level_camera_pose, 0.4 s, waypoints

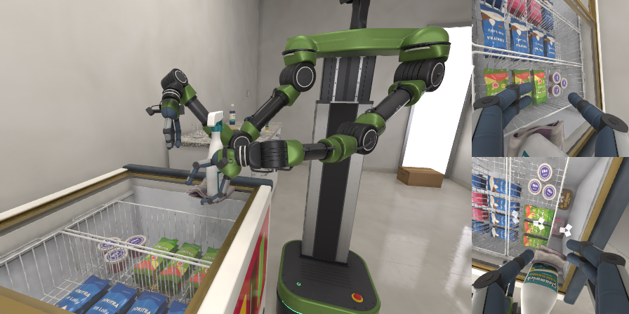R -220 155 753, 2 99 -14, -2 14 99, 50, tips 0 -34 145, 12 33 146, -12 33 146. L -104 253 583, -72 69 -12, -68 -64 36, 55, tips 0 36 146, 12 -35 146, -12 -36 146. Camera 1163, 0 25 97, 100 -1 0
R445539438502599486498514599050t500500500i500500500m500500500 L474563396428569488432436536055t500500500i500500500m500500500

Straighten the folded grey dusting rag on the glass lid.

R453570434537593502510494599050 Li500499500
